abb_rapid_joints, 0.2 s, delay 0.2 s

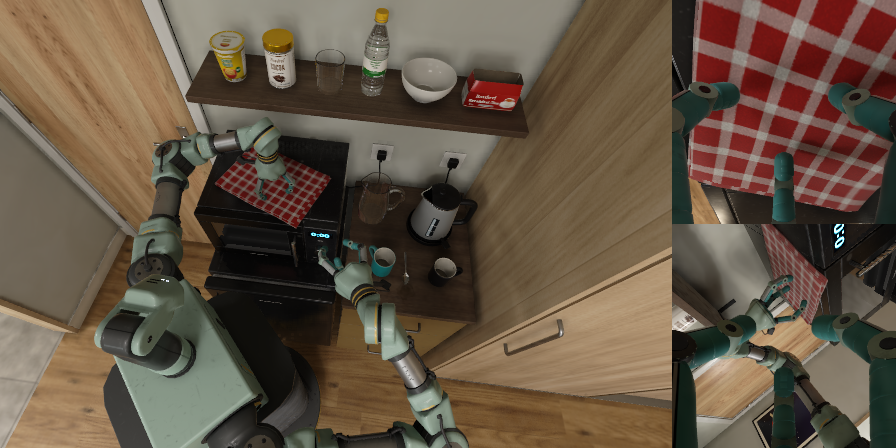R joints 73 38 -52 131 -118 64 62, 426 31 407, 25 89 -39, -90 6 -43, 49, tips 0 -33 147, 28 16 147, -28 16 147. L joints 85 64 -67 105 -141 139 59, 450 386 279, 0 0 -100, 32 95 0, 74, tips 0 46 147, 40 -23 147, -38 -22 147. Torso joints 489. Camera 174 -247 1173, 34 39 -86, 79 -62 3
T_ROB_R: MoveAbsJ [72.6,37.6,-51.9,131.1,-118.4,63.8,62.2], vmax, fine, tool0;
T_ROB_R: g_MoveTo 49.1;
T_ROB_R: Set_thumb [0.0,-32.6,146.7];
T_ROB_R: Set_index [28.2,16.2,146.6];
T_ROB_R: Set_middle [-28.2,16.2,146.6];
T_ROB_L: MoveAbsJ [85.2,64.0,-67.4,104.8,-140.6,138.7,59.3], vmax, fine, tool0;
T_ROB_L: g_MoveTo 74.3;
T_ROB_L: Set_thumb [0.0,45.8,146.6];
T_ROB_L: Set_index [39.7,-22.8,146.9];
T_ROB_L: Set_middle [-38.0,-22.0,146.6];
Set_torso [488.5];

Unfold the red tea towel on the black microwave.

T_ROB_R: MoveAbsJ [66.6,36.7,-54.6,133.4,-128.0,53.5,51.3], vmax, fine, tool0;
T_ROB_R: g_MoveTo 49.6;
T_ROB_R: Set_thumb [0.0,-32.9,146.8];
T_ROB_R: Set_index [28.5,16.4,146.9];
T_ROB_R: Set_middle [-28.5,16.4,146.9];
T_ROB_L: MoveAbsJ [89.2,60.2,-71.0,104.3,-138.3,137.2,63.0], vmax, fine, tool0;
T_ROB_L: g_MoveTo 50.3;
T_ROB_L: Set_thumb [0.0,32.5,144.2];
T_ROB_L: Set_index [23.0,-13.0,143.0];
T_ROB_L: Set_middle [-23.0,-13.1,142.7];
Set_torso [487.4];
